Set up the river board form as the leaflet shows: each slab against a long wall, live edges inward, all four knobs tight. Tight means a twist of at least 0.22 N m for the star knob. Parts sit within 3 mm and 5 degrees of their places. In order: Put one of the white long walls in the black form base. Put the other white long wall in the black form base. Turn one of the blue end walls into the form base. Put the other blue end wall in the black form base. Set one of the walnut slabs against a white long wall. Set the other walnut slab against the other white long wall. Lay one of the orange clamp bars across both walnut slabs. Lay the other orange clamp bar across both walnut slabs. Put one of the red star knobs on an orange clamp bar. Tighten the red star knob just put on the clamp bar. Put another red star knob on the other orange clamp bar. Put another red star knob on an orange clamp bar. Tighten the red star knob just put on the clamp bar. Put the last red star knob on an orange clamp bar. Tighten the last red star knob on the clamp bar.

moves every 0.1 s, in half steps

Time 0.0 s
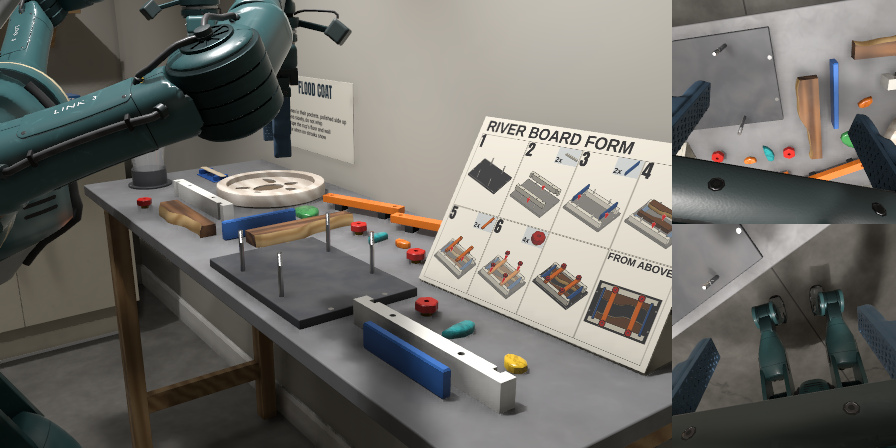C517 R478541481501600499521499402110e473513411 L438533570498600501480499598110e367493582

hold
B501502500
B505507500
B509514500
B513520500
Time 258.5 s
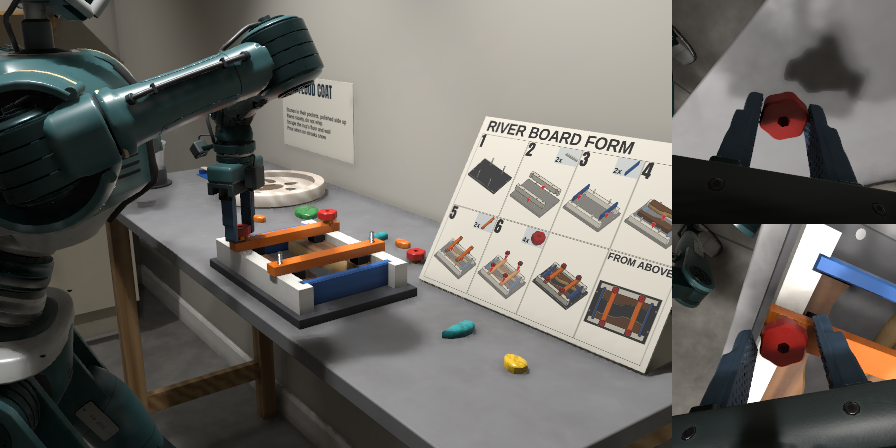C517 R454591544499600501528500596046e481513477 L381598666499600501545499589034e335526609

R500500500500400500500
R500500500500398500500
R500500500500398500500
R502500499502400499500
R500500500500400500500
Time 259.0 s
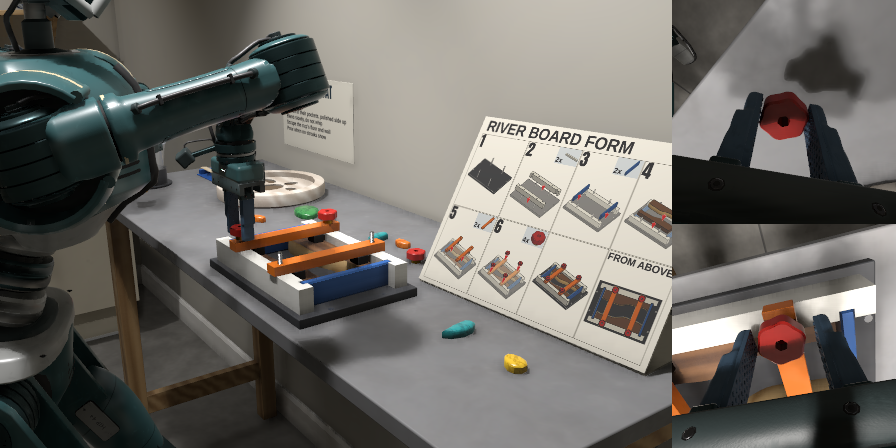C517 R454591544499600500438499578046e483518476 L381598666499600501545499589034e335526609

R500500500500398500500
R498500501500398500500
R499502498500400500500
R500502500500400500500
R500500500500400500500
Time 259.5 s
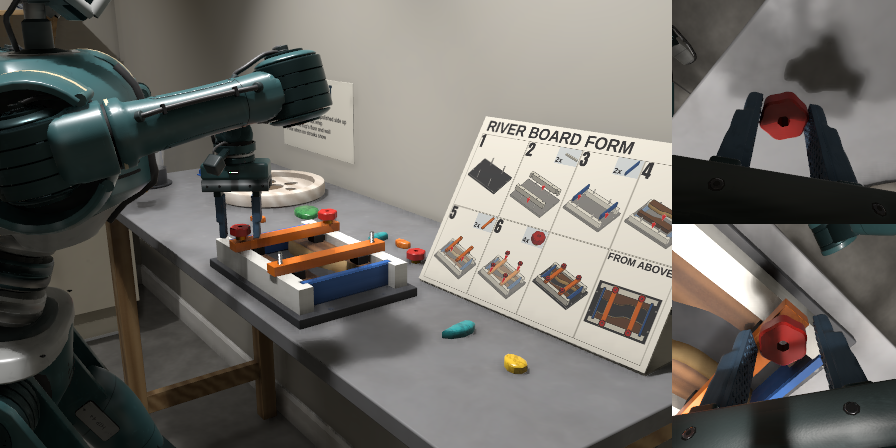C517 R455591543499600499400499494046e484522476 L381598666499600501545499589034e335526609

R500500500500398500500
R500500500500398500500
R500500500500400500500
R500500500500400500500
R500498500500398500500
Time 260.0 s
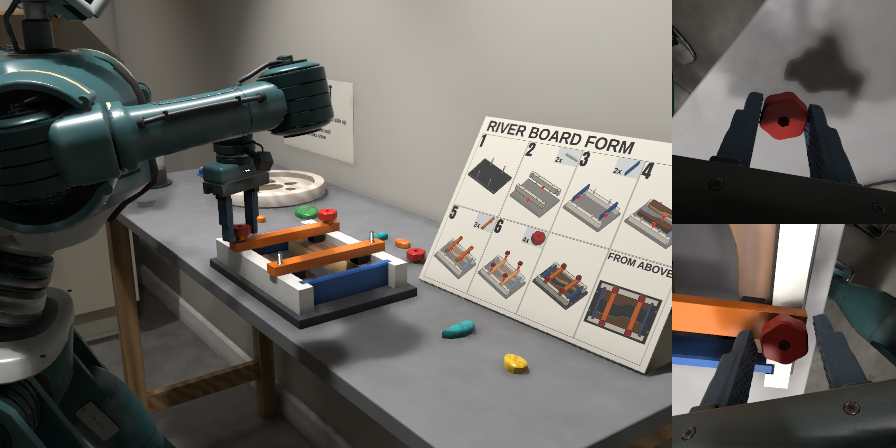C517 R455591543500600499448499414046e484525476 L381598666499600501545499589034e335526609

R500500500500398500500
R500500500500398500500
R500500500500400500500
R500500500500400500500
R500500500500398500500
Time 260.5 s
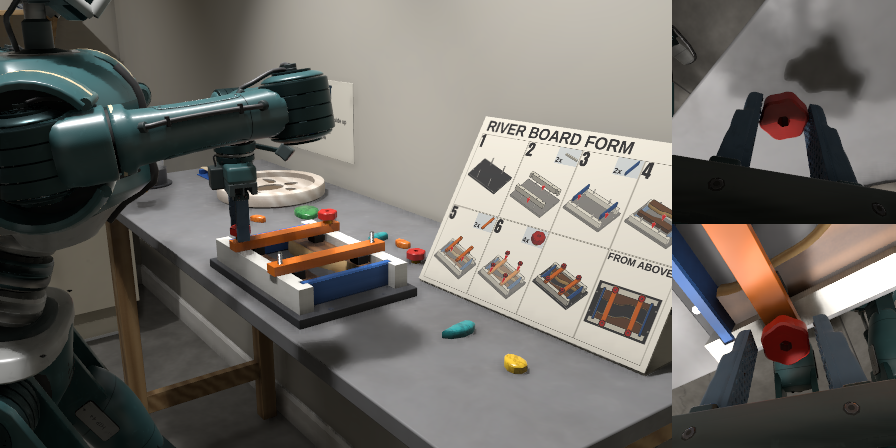C517 R455591544501600500541500409046e485528475 L381598666499600501545499589034e335526609

R500500500500398500500
R500502500500400500500
R500500500500400500500
R502500499500398500500
R501500498500406500500
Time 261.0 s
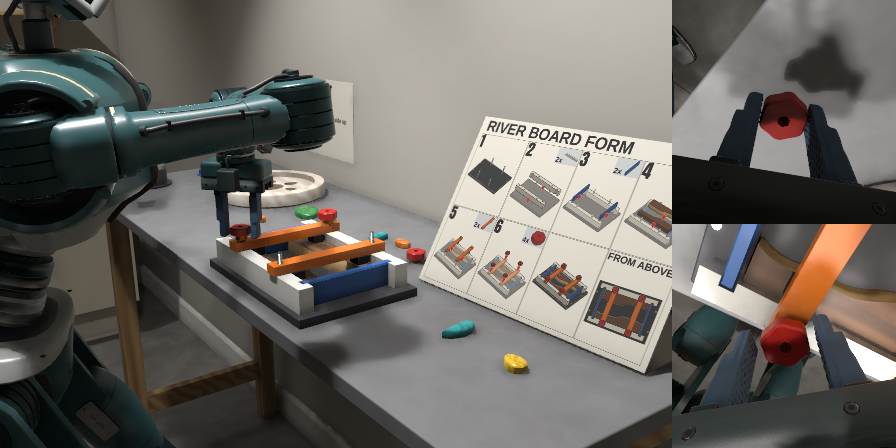C517 R455591544501600501596500473046e485530475 L381598666499600501545499589034e335526609

R499500498500442500500
R500500500499480498500
hold
R500500500500500500496
hold
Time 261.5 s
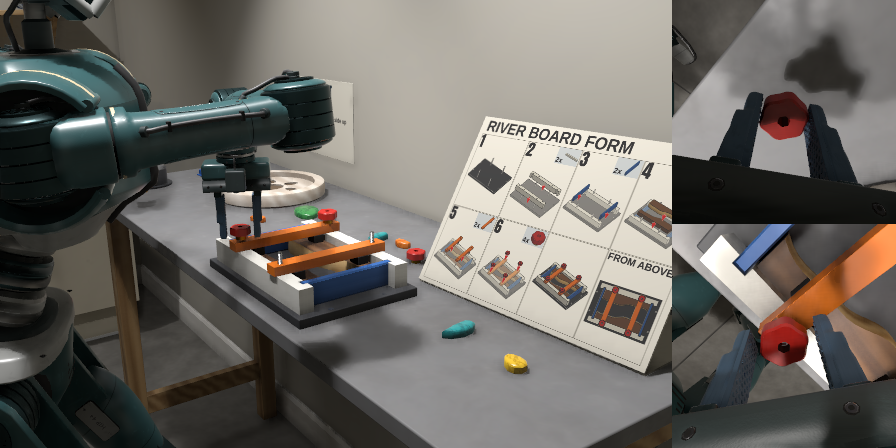C517 R455591544501600501600499508043e485530475 L381598666499600501545499589034e335526609

R500500500500500500496
R500500500500500500496
R500500500500500500496
R500500500500500500496
R500500500500500500496
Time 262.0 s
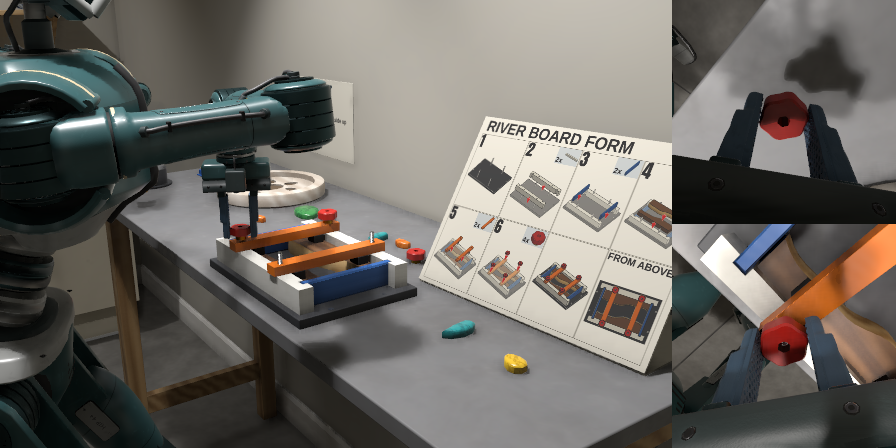C517 R455591544501600501600499508034e485530475 L381598666499600501545499589034e335526609

R500500500500500500496
hold
R500500500500500500496
R500500500500500500505
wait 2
R500500500500544500500
R500500500500586500500
R500500500500600500500
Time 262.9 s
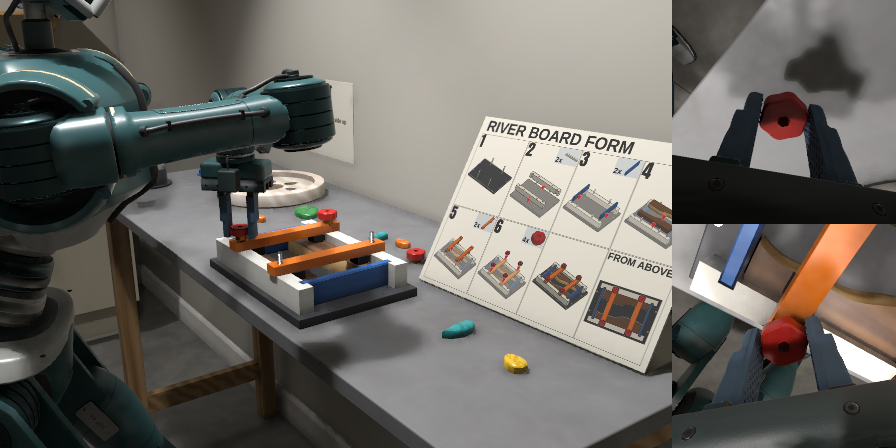C517 R455591544501600501597499477034e485530475 L381598666499600501545499589034e335526609

R500500500500602500500e498488501
R500500500500602500500
R498500501500600500500
R498500501501600502500
R498500501501602502500
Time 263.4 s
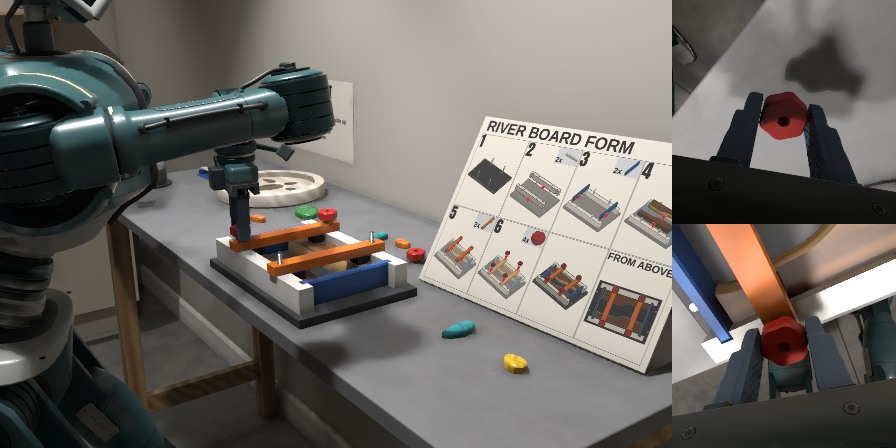C517 R456591543501600500536499407034e485527475 L381598666499600501545499589034e335526608

R498500501500602500500
R498500501500602500500
R498500501500600500500
R499500502500600500500
R499500502500602500500
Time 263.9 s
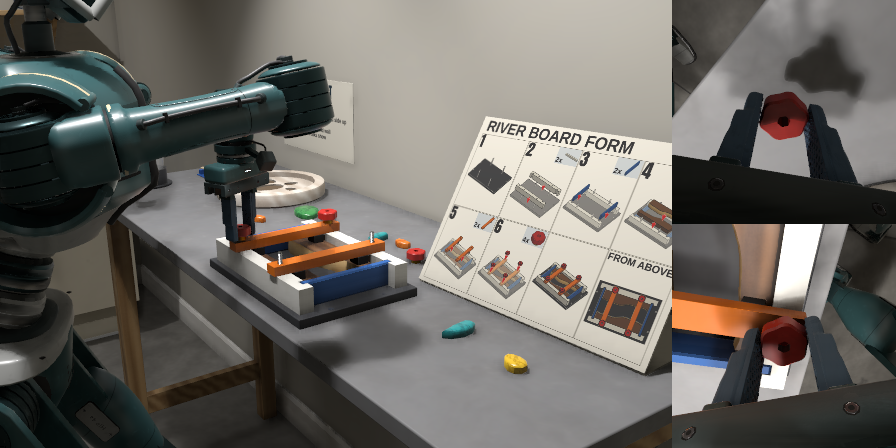C517 R455591543500600499436499423034e484525475 L381598666499600501545499589034e335526608

R499500502500602500500
R499500502500600500500
R499500502500600500500
R499500502500602500500
R499500502500602500500
